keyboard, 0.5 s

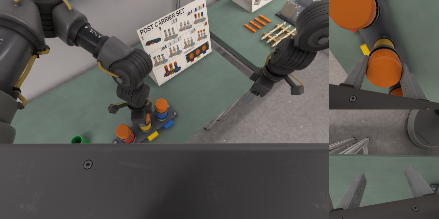R 339 511 300, 0 100 0, -62 1 -79, 67. L -90 581 227, 0 100 0, -2 0 100, 52. Base. Camera 722, 0 91 41, 100 0 0

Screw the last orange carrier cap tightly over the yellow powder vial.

L> e58 x8
